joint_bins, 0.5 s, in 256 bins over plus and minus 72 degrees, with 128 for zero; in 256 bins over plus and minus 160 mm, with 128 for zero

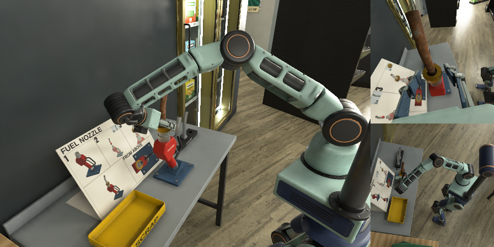R joints -32 56 36 71 109 -103 137, 520 280 287, 37 -72 -58, -88 -47 1, 73. Torso joints 380. Camera -152 719 720, 68 -56 -47, -64 -77 0

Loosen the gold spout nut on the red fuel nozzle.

129 116 124 150 125 145 126 73 128
